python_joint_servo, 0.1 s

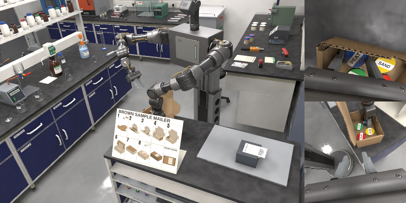R joints 79 63 -91 122 -45 14 60, 423 -209 1078, 0 70 -71, 100 0 0, 36. L joints 83 4 -116 79 -63 -2 -12, 522 68 905, 0 0 -100, 4 -100 0, 55. Torso joints 869. Base. Camera 1415 1117 1995, -53 -65 -54, -73 68 -9
right.servo_j([1.383, 1.105, -1.587, 2.132, -0.794, 0.249, 1.041])
right.gripper.move(0.036)
left.servo_j([1.455, 0.077, -2.021, 1.377, -1.100, -0.028, -0.210])
left.gripper.move(0.055)
torso.move(0.869)
base.move(0.000, 0.000, 0.000)

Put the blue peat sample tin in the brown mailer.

left.gripper.move(0.070)
